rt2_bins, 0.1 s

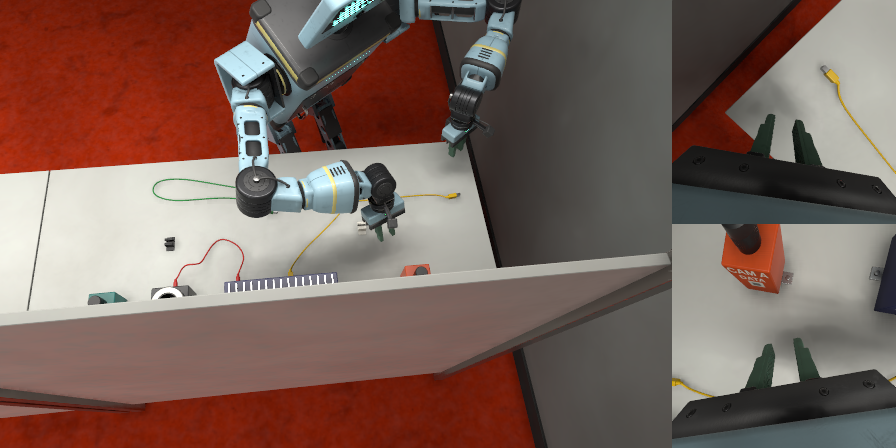R 557 -192 99, 36 -6 -93, -20 -98 -1, 28. L 495 169 98, 17 0 -99, 0 -100 0, 26. Base. Camera 824 -658 1341, -28 28 -92, 66 75 3

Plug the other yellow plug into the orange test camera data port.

0 123 128 128 129 133 133 191 132 126 127 128 130 140 195 128 128 128
